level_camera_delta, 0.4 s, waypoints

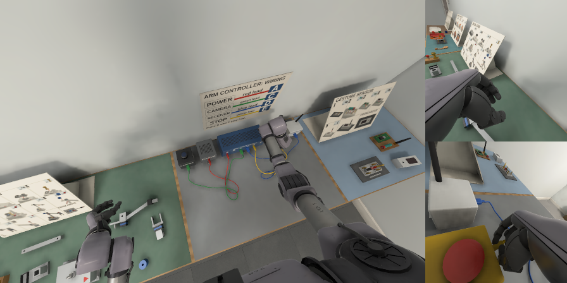R 418 819 377, -5 98 19, 86 14 -49, 0, tips 4 45 106, 21 52 111, 5 45 63, -12 43 56, -28 40 51. L -414 653 13, 11 78 61, 99 -14 -1, 24, tips 15 -27 124, 22 -66 125, 5 -67 125, -11 -40 66, -27 -38 60. Base. Head -18 65. Camera 1656, 0 91 42, 100 0 0

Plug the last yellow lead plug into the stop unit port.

R489498514501499501500t514521486i498474477m500500501r500500500l500500500 L498499501500500500501t499500500i500500500r500500500l500500500 B500500500
